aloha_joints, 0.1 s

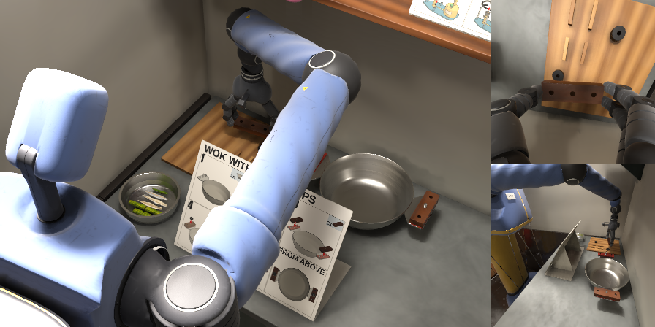R joints 96 4 -115 65 -70 15 63, 911 66 95, 1 0 -100, 0 100 0, 106, tips 0 -65 177, 15 63 178, -15 63 178. Torso joints 716. Base. Camera -450 -597 1549, 61 31 -73, 44 -90 -1
[1.675, 0.076, -1.999, 1.143, -1.220, 0.255, 1.097, 0.69, 0.000, -0.065, 0.177, 0.015, 0.063, 0.178, -0.015, 0.063, 0.178, 0.716, 0.000, 0.000, 0.000]

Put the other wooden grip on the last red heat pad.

[1.706, 0.108, -2.022, 1.212, -1.203, 0.277, 1.017, 0.60, 0.000, -0.057, 0.177, 0.015, 0.056, 0.178, -0.015, 0.057, 0.179, 0.714, 0.000, 0.000, 0.000]
